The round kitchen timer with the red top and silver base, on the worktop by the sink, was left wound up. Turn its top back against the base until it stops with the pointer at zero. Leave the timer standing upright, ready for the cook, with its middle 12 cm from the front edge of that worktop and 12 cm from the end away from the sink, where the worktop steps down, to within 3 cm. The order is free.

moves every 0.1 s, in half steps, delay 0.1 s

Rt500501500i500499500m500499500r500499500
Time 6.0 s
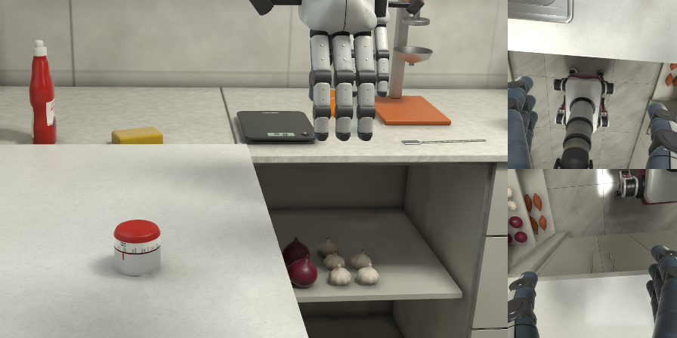C520 R547569560500600500511500401126t500425645i523574647m500574647r477574647e572471495 L526555460500600500489500599126t500576645i523426647m500426647r477426647e564489390

R486504489t500509500i500491500m500491500r500491500e504496500 L508500488
R467508471t500512500i500488500m500488500r500488500e511492500 L519500470
R445512450t500511500i500489500m500489500r500489500e513490501 L529500452
R428516436t500509499i500490499m500490499r500490499e510492502 L536500443
R417520427t500507499i500496499m500496499r500496499e501498502 L538500442
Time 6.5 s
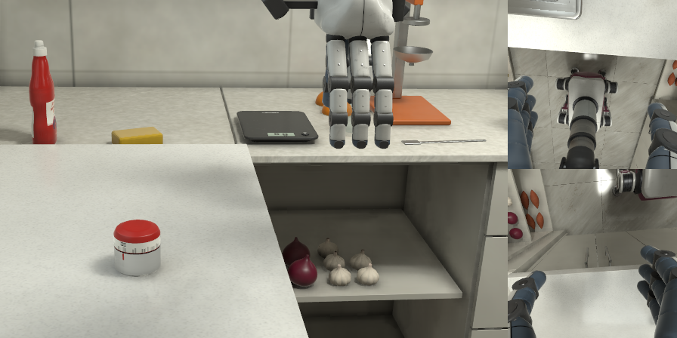C520 R539571552501600500511500401108t500436646i523561647m500561647r477561647e573470495 L531555452500600500489500599126t500576645i523426647m500426647r477426647e566487384

R414520425i500496500m500496500r500496500e494506501 L537500444
R413520423t500499500e484514498 L533500450
R413520423499498503500t500509502i500492501m500492501r500492501e478518499 L527500457
R414522425t500501500i500499500m500499500r500499500e472524495 L516500473
R412522425t500510501i500494500m500494500r500494500e468528497 L506500489
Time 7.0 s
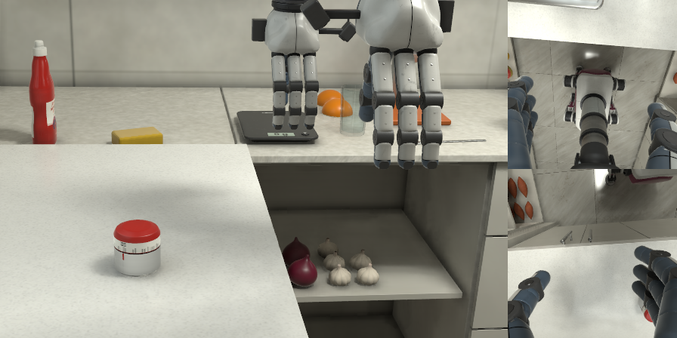C520 R517577532501600501511500401094t500442646i523554647m500554647r477554647e570473494 L540555439500600500489500599126t500576645i523426647m500426647r477426647e573485369

R411522423t500499499i500503500m500503500r500503500e463534497
R411522423t500498499e461536500 L500500500
R414522425i500504500m500504500r500504500e458546495
R414522425e457552493
R414522425e455560492
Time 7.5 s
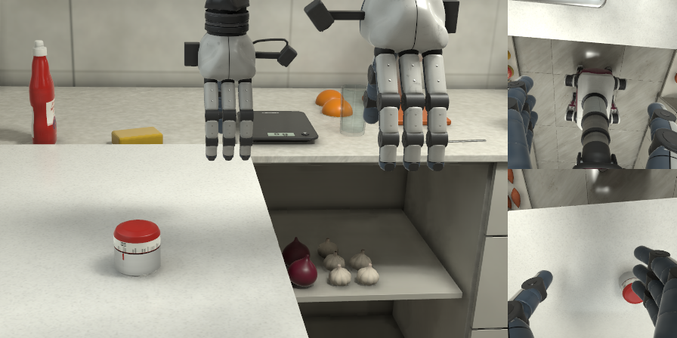C520 R494582512500600500511500401095t500443645i523556647m500556647r477556647e560483492 L540555439500600500489500599126t500576645i523426647m500426647r477426647e574485367

R414522425e454566494
R418522429e454570501
R426520437e457576497
R440516448
R453514458
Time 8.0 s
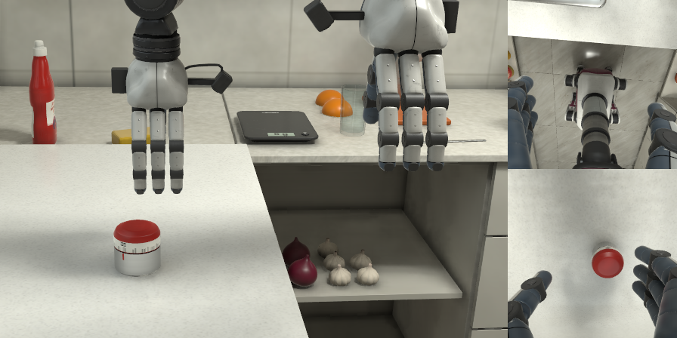C520 R473588493501600500512500401096t500442645i523556647m500556647r477556647e549501491 L540555439500600500489500599126t500576645i523426647m500426647r477426647e574485367

R469510474
R487506490
R497500499
hold
R500500500500498500500
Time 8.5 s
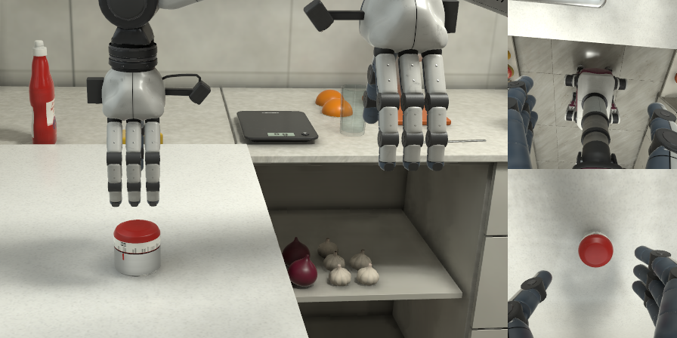C520 R468589488500600500512500401096t500442645i523556647m500556647r477556647e544510491 L540555439500600500489500599126t500576645i523426647m500426647r477426647e574486367

hold
hold
R499522498
R498544496t500507500i500497500m500497500r500497500
R498558495i500496500m500496500r500496500
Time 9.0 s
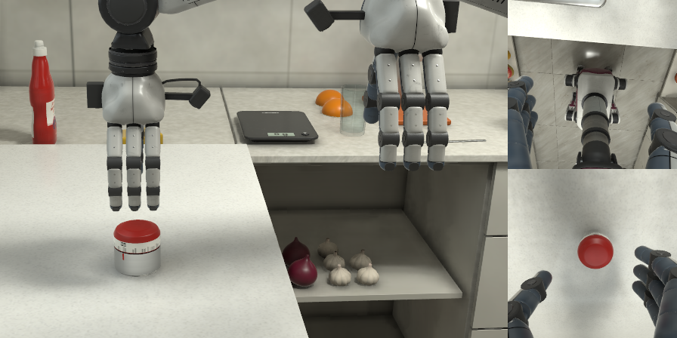C520 R468592488500600500512500401096t500442645i523556647m500556647r477556647e544511491 L540555439500600500489500599126t500576645i523426647m500426647r477426647e574486367

R496562495
R498558495t500502500i500496500m500496500r500496500
R498548496i500496500m500496500r500496500
R499536498i500496500m500496500r500496500
R500526500t500502500i500496500m500496500r500496500
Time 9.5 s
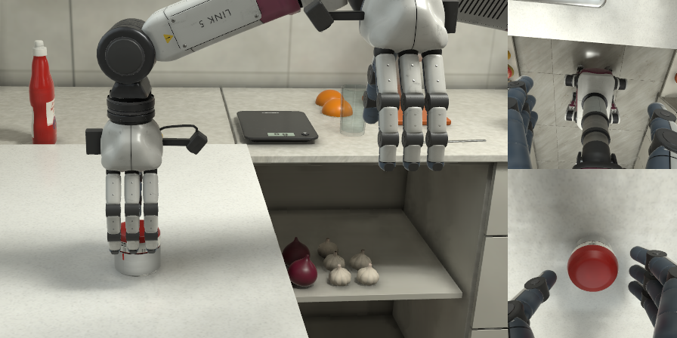C520 R467606487500600500512500401085t500448645i523550647m500550647r477550647e542520490 L540555439500600500489500599126t500576645i523426647m500426647r477426647e574486367

R500514500t500503500i500496500m500496500r500496500
R500506500i500496500m500496500r500496500
Rt500503500
Rt500507500i500494500m500494500r500494500
Rt500511500i500489500m500489500r500489500
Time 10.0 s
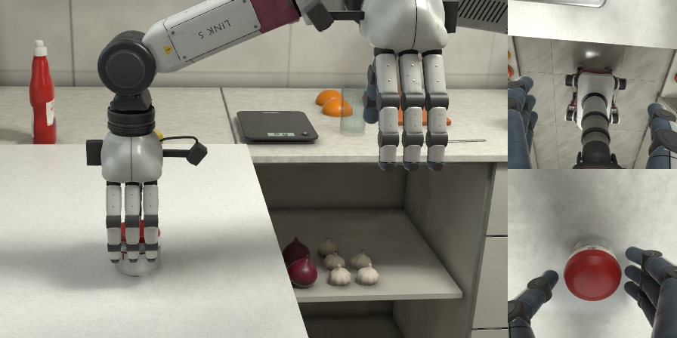C520 R467609487500600500512500401077t500451645i523546647m500546647r477546647e541523490 L540555439500600500489500599126t500576645i523426647m500426647r477426647e574486367

Rt500510500i500488500m500488500r500488500
Rt500509500i500488500m500488500r500488500
Rt500511500i500495500m500500499r500495500
Rt500499500i500494500r500494500
Rt500504499i500498499m500496499r500498499
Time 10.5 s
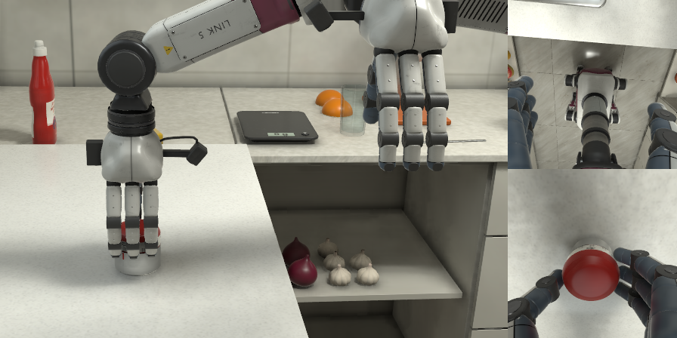C520 R467609487500600500512500401059t500461645i523533647m500538647r477532647e541523490 L540555439500600500489500599126t500576645i523426647m500426647r477426647e574486367

Rt500513497i500491498m500487498r500493498
Rt500525494i500487497m500484498r500489497
Rt500528492i500485496m500484497r500488497
Rt500528492i500484496m500482497r500490498
Ri500483496m500481497
hold
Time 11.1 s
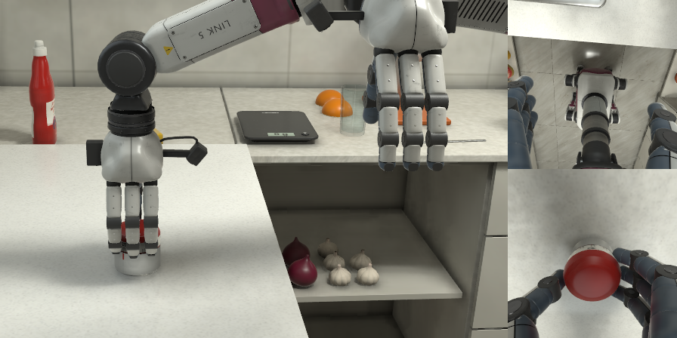C520 R467609487500600500512500401055t500463644i523531646m500536646r477525645e541523490 L540555439500600500489500599126t500576645i523426647m500426647r477426647e574486367

hold
R501482502
R501466508
R503454531
R506452563e505450526
R507460595e502448543
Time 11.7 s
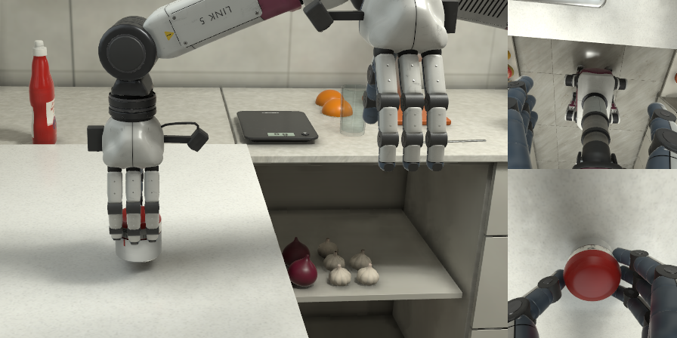C520 R467604490500600500513500401055t500463644i523531646m500536647r477525645e542518491 L540555438500600500489500599126t500576645i523426647m500426647r477426647e574486367

R512476615e499460547
R513490623e495478544
R511494624e492492541
R511498624e492498545
R512498626e491504548
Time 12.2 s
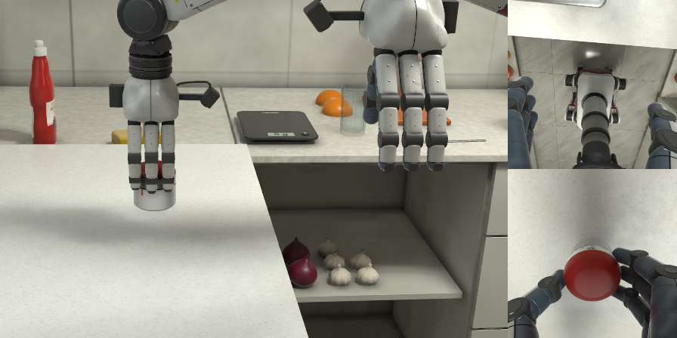C520 R470598519500600500512500401055t500463644i523531646m500536647r477525645e541509502 L540555439500600500489500599126t500576645i523426647m500426647r477426647e574485367

R512500626e491508554
R511498624e493506567
R512498626
R514500625
R514504625e494530570
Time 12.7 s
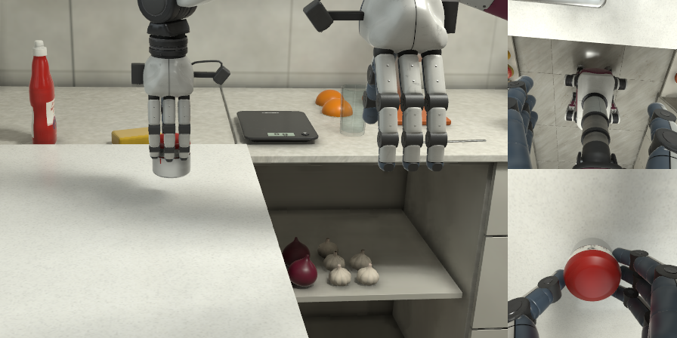C520 R473598552500600500512500401055t500463644i523531646m500536647r477525645e539511519 L540555439500600500489500599126t500576645i523426647m500426647r477426647e574485367

R511508622
R511516613
R510526601
R506534578
R505542555
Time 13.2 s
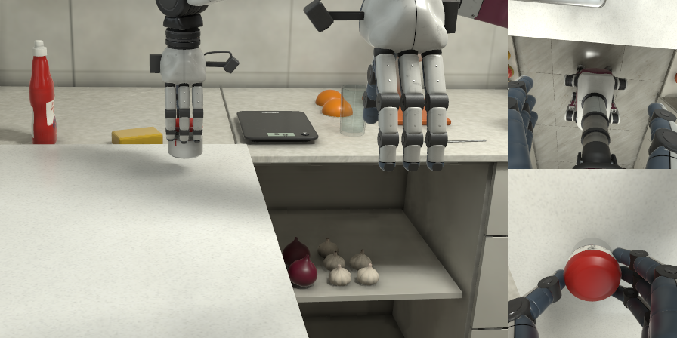C520 R476602585500600500513500401055t500463644i523531646m500536647r477525645e539525543 L540555439500600500489500599126t500576645i523426647m500426647r477426647e574485367

R503540531
R501532517
R501518506
hold
hold
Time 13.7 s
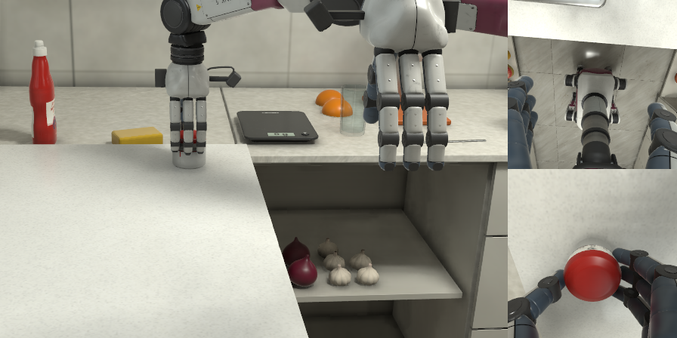C520 R476609592500600500513500401055t500463644i523531646m500536647r477525645e540532548 L540555439500600500489500599126t500576645i523426647m500426647r477426647e574485367

hold
R500508500500480500500
R500512500500458500500
R501512497502440499500
R501512497502426499500
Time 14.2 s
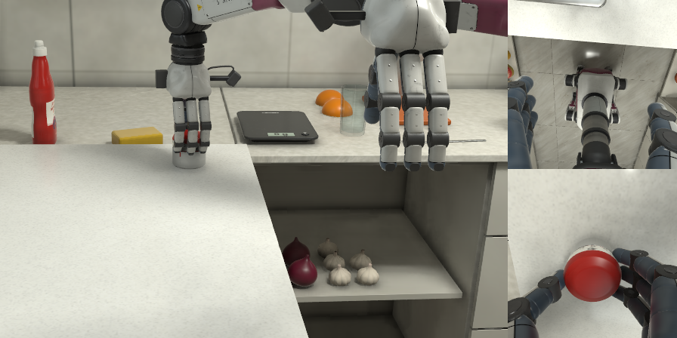C520 R476609592499600500532500405055t500464644i523531646m500536647r477525645e540532549 L540555438500600500489500599126t500576645i523426647m500426647r477426647e573485367

R502512499500420500500
R502512499500418500500
R502512499502418499500
R502512499502418499500e497500488
R503512501500418500500
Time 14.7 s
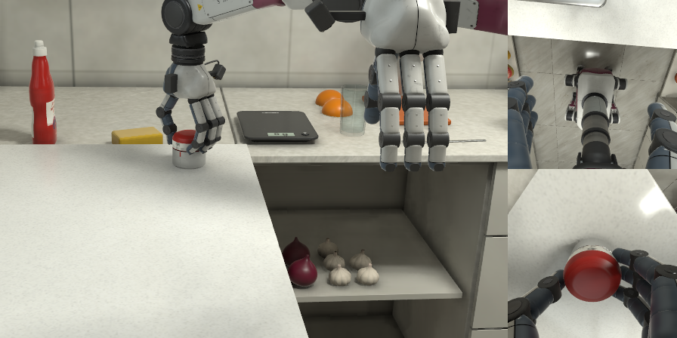C520 R477609591500600500587500450055t500464644i523531646m500536647r477525645e540530548 L540555438500600500489500599126t500576645i523426647m500426647r477426647e573485367

R503512501500416500500
R503512501500416500500
R503512501500418500500e498502495
R503512503500418500500
R502512504500418500500
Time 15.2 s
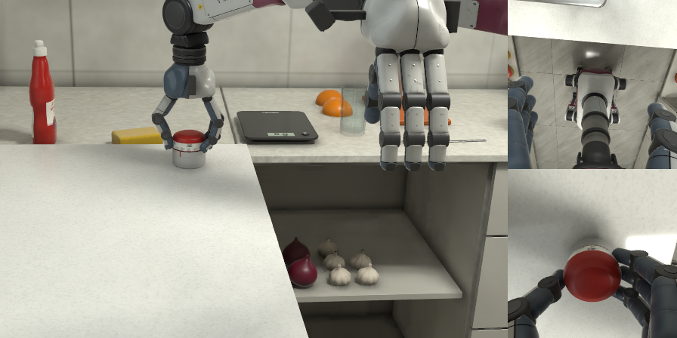C520 R477609591500600500597500523055t500464644i523531646m500536647r477525645e540530547 L540555438500600500489500599126t500576645i523426647m500426647r477426647e574485367

R502512504500418500500e500502496
R502512504500420500500
R501512502500436500500
R501512502498456501500
R501512502498476501500t500527493i500484497m500480496
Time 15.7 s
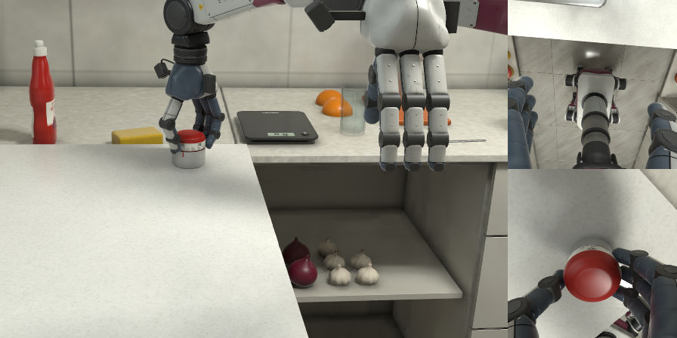C520 R478609591500600501563500578055t500464644i523531646m500536647r477525645e539529547 L540555438500600500489500599126t500576645i523426647m500426647r477426647e574485367

hold
hold
R500510500t500520496i500488498m500485498r500493499
R500508500t500507499i500496499m500495499r500498499
R500506500t500499500i500501500m500501500r500501500
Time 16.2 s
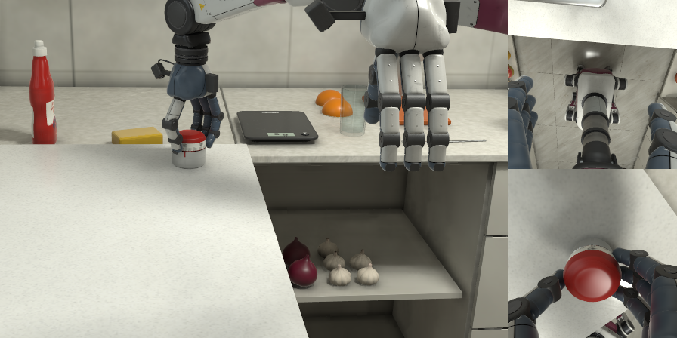C520 R478609591500600500558500582055t500463644i523531646m500536647r477525645e540528547 L540555438500600500489500599126t500576645i523426647m500426647r477426647e574485367

R500502500t500498500i500502500m500502500r500502500
R500500500t500497500i500503500m500503500r500504500
R500494500t500497500i500504500m500504500r500505500
R500478500t500488500i500516500m500512500r500521501
R499460498500504500500t500480500i500522500m500519500r500527501
R499446498500524500500i500521500m500518500r500525501
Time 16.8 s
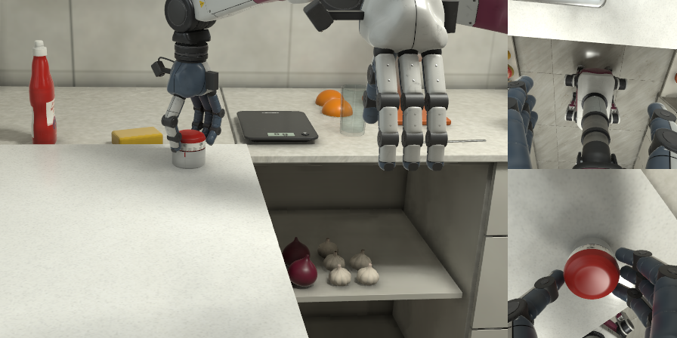C520 R478608592500600500558500582066t500458645i523537647m500542647r477532646e540527547 L540555439500600500489500599126t500576645i523426647m500426647r477426647e574485367

R501444497500548500500t500488500m500510500r500516500 L500500500
R500460496500572500500
R499480494499588498500
R498492495499596498500
R498494496500598500500
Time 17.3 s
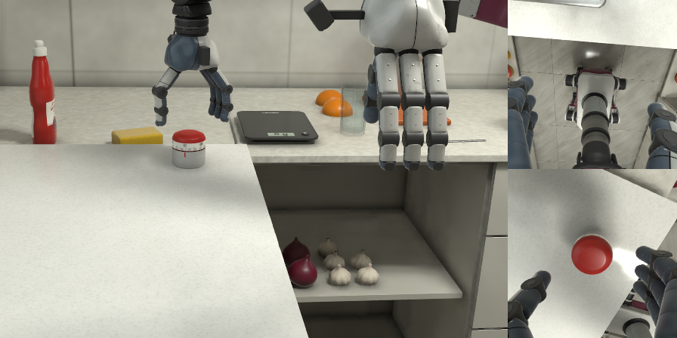C520 R478596591500600500590500544099t500441645i523557647m500558647r477557647e540521544 L540555439500600500489500599126t500576645i523426647m500426647r477426647e574485367

R500494496500598500500
R499494494500598500500
R498494495500598500500
R498494496500596500500e498502495
R500492496499596498500
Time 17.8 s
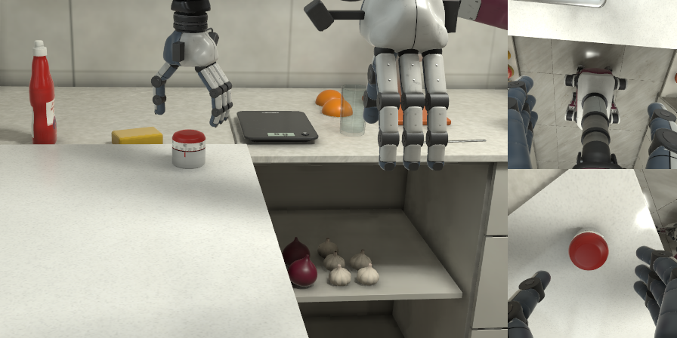C520 R477595589499600500590501457099t500441645i523557647m500558647r477558647e539522540 L540555439500600500489500599126t500576645i523426647m500426647r477426647e574485367

R500492496500598500500
R499492494500598500500
R499494494500598500500
R500494496500598500500
R500492496500598500500
